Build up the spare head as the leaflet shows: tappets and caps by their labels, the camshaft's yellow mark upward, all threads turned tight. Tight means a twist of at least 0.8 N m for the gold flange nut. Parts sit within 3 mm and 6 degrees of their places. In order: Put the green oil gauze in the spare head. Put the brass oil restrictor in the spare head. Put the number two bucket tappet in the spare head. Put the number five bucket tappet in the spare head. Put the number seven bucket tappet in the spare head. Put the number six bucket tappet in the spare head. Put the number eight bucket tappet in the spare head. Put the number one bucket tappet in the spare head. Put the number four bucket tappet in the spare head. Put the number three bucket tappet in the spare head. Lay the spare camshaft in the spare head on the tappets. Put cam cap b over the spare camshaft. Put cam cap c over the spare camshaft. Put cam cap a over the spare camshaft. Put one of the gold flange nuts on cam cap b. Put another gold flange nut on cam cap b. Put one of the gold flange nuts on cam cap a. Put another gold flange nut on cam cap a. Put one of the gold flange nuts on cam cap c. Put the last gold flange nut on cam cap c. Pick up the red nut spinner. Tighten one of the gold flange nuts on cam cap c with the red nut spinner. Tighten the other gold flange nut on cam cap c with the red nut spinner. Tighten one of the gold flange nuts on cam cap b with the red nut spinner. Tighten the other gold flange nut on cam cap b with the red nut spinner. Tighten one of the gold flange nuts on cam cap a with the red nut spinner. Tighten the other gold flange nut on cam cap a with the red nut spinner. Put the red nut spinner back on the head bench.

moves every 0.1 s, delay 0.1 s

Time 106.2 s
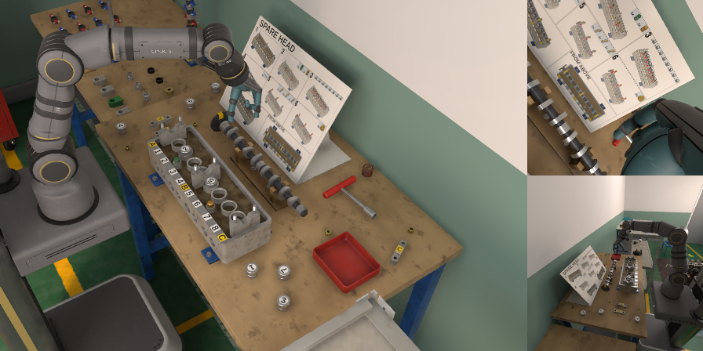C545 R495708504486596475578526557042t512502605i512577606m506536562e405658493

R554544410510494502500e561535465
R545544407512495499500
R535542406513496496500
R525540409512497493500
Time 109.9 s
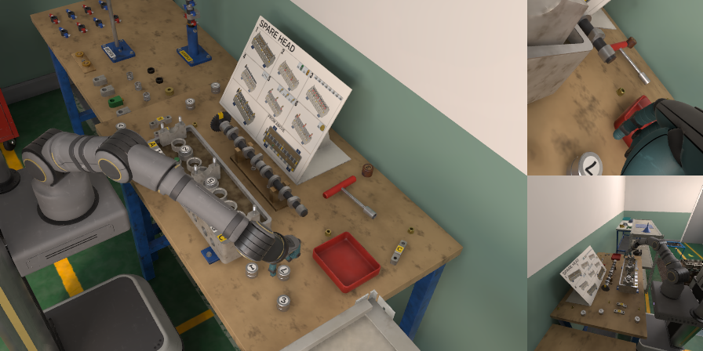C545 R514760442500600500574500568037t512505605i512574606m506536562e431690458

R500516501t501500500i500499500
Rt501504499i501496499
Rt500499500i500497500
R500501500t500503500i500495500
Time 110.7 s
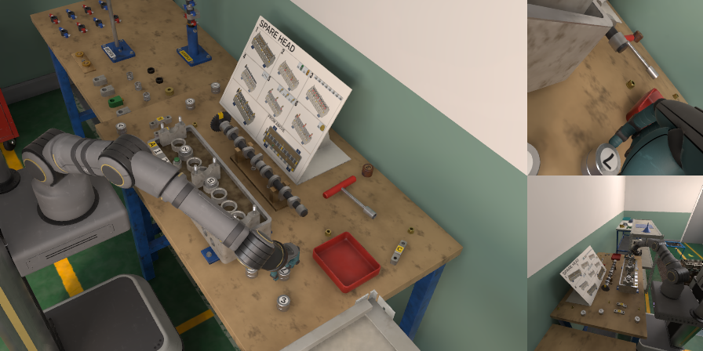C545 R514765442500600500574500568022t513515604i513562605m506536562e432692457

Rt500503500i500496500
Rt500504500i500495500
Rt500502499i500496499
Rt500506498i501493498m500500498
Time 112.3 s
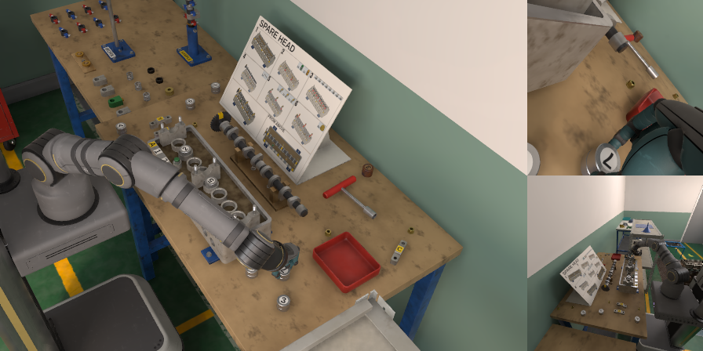C545 R514765442500600500574500568014t513520604i513557605m506537554e432692457

R500490501
R500479501
R499463502
R498448502
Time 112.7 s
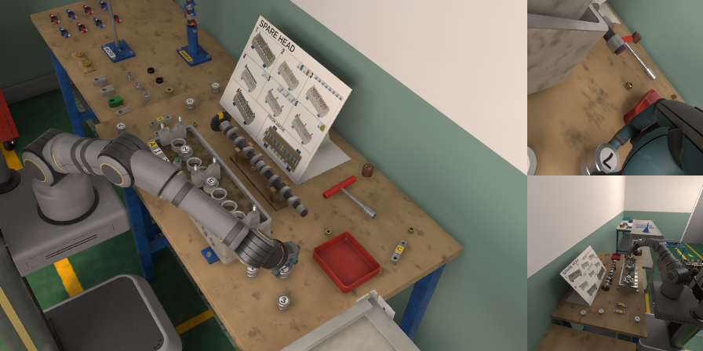C545 R514761442500600500574500568015t513520604i513557605m506538552e431690458

R495437505
R492430508
R487429514
R481430519
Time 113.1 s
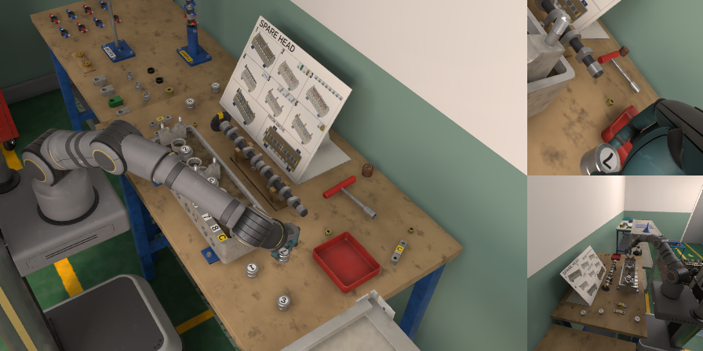C545 R512742443500600500574500568015t513520604i513557605m506538552e426680461

R473437527
R466445534
R458461542
R452478547
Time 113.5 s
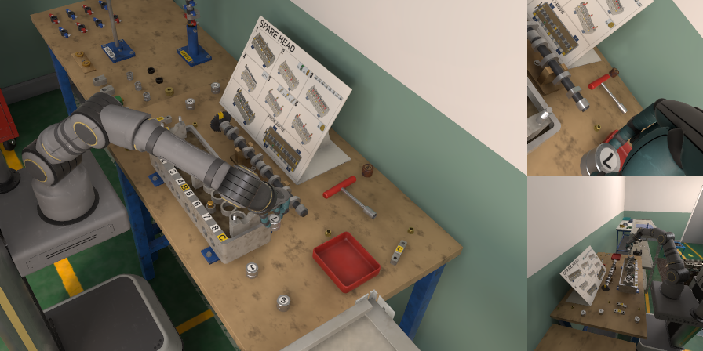C545 R506725450501600500574500567015t513520604i513557605m506538552e419670466

R449499550
R450517548
R456535543
R464546535
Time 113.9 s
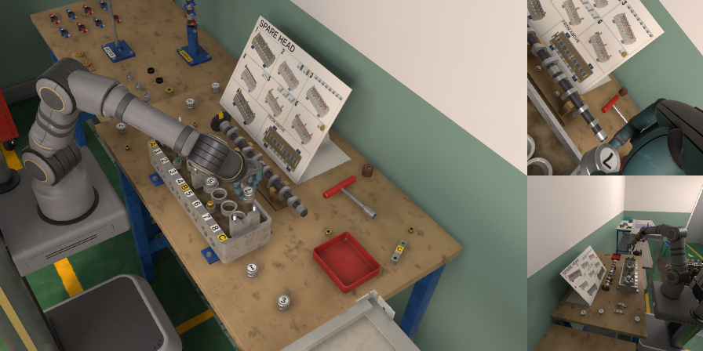C545 R489722467501600500574499567015t513520604i513557605m506538552e400657478

R476547523
R486540513
R494526505
R498514502
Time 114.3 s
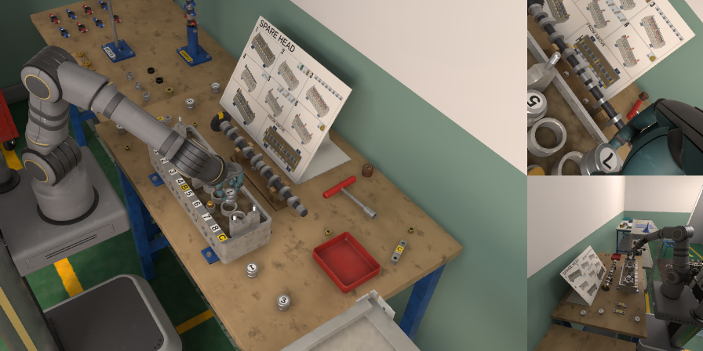C545 R482735474501600500574500568015t513520604i513557605m506538552e398656480

hold
hold
hold
hold
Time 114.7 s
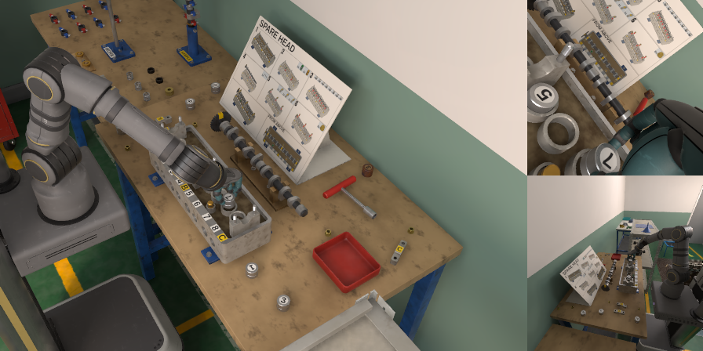C545 R481738475500600500574500568015t513520604i513557605m506538552e399656479

hold
hold
R501499499
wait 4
R501503501
R501505501
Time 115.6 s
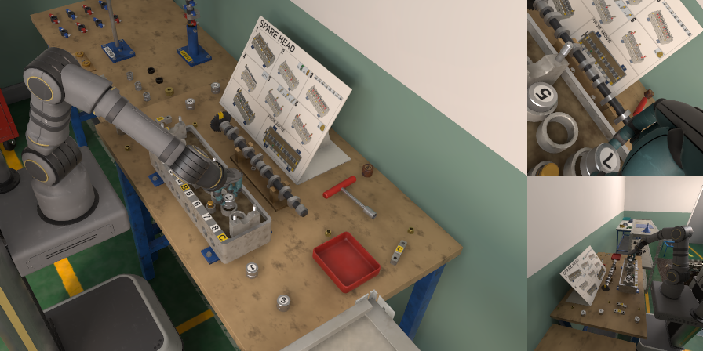C545 R481738474500600500574500568015t513520604i513557605m506538552e399656479

R500508501
R500508500t502516496
R500509500
R501508500
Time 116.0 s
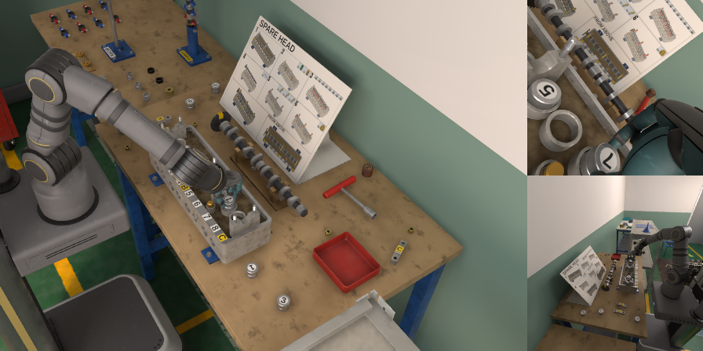C545 R481741475500600500574500568015t513520604i513557605m506538552e400656479

R501506500
hold
hold
hold
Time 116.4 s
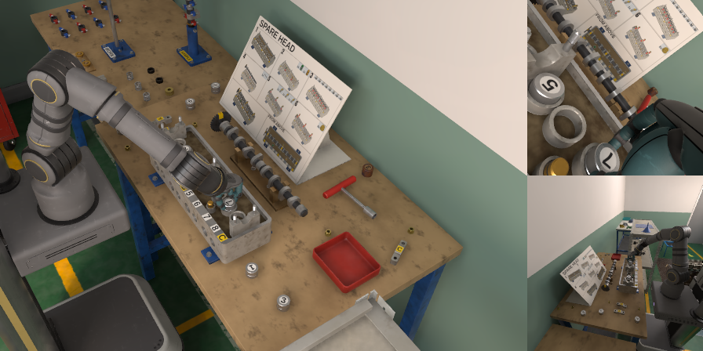C545 R481743475500600500574500568015t513520604i513557605m506538552e401657478

R500500500t501512497i501488497
Rt500504499i500496499
Rt500499500i500501500
Rt500499500i501501500
Rt500498500i501502500
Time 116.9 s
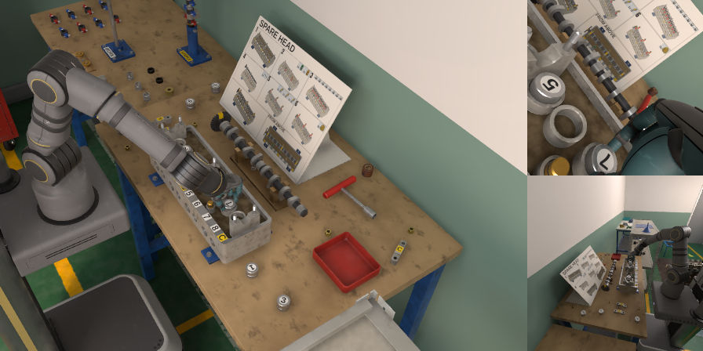C545 R481743474500600500574500568017t513519604i513559605m506538552e401657478

Rt500498500i500502500
Rt500494500i500506500m500499501
Rt500489500i500511500m500499505
Rt500485500i500516500
Ri500512500m499500506
Rm499500505
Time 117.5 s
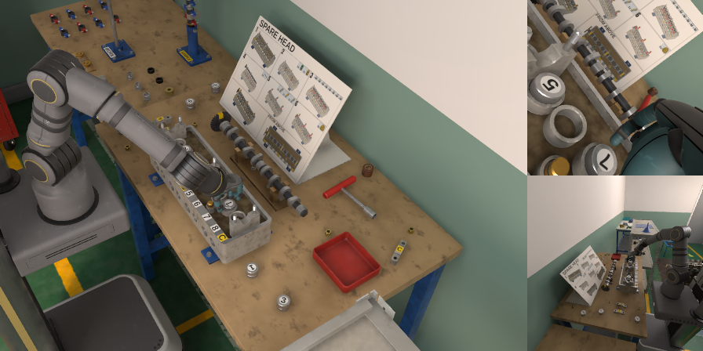C545 R481743474500600500574500568036t513507604i513572606m506537557e401657478

Rm500500504
Rm500500503
hold
hold
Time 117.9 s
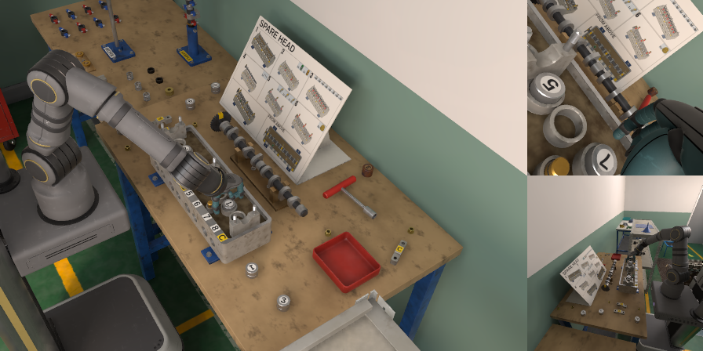C545 R481743474500600500574500568043t513502604i513576605m505537562e401657478

hold
R501498500t499500500
R501491501
R500481503
R497469512499501500500
R493461525
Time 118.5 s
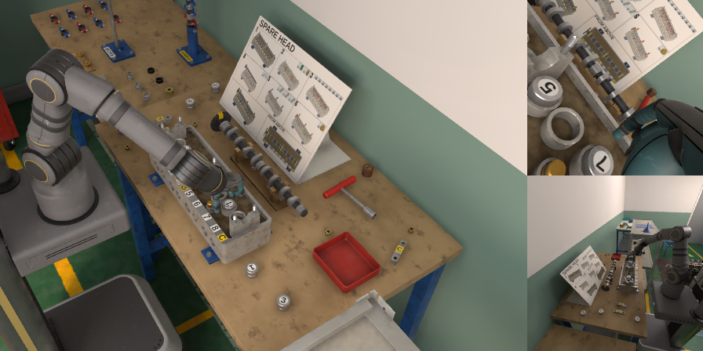C545 R481740475500600500574500568043t512501604i513576605m505537562e400657479

R487461542500502500500
R483467556500502500500
R480476565500503501500
R479483569
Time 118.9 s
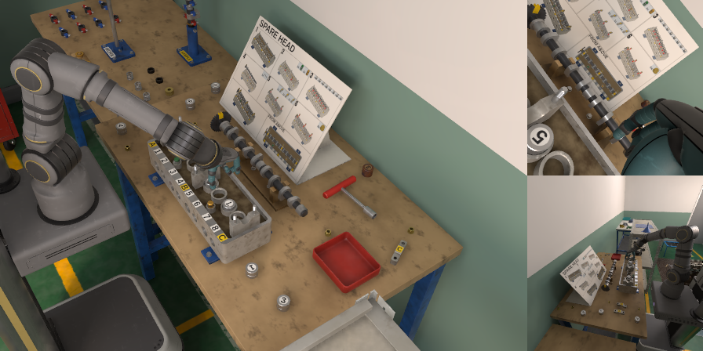C545 R479729485500600499575500566043t512501604i513576605m505537562e390654485

R478488571500503500500
R478492572501502500500
R478495573501502500500
R478498573501502500500
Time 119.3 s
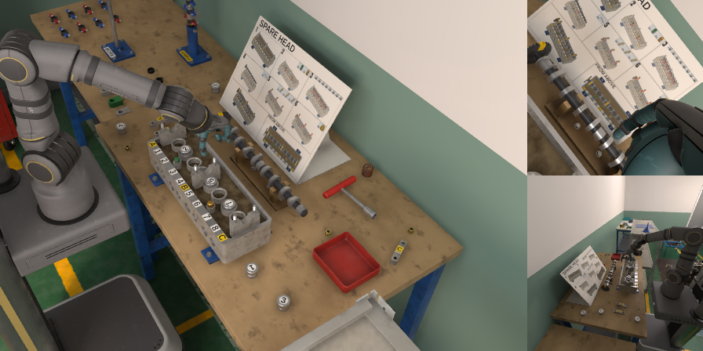C545 R472724507500600499577501564043t512501604i513576605m505537562e380653490

R478501573500503500500
R478504573
R478506572500503500500
R478508572
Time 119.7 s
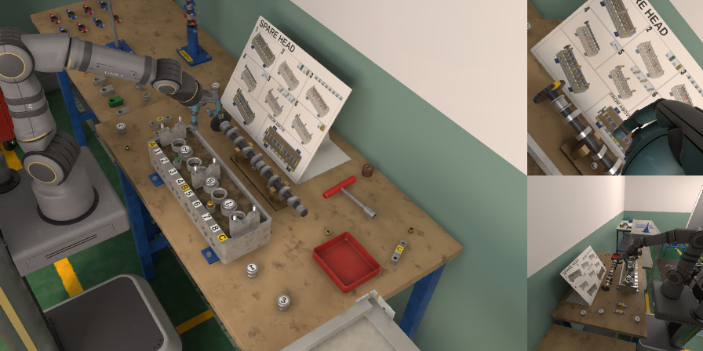C545 R466724530500600499579501562043t512501604i513576605m505537562e375653493

R478510572501503500500
R478513571
R479514569501503500500
R480514566502502500500
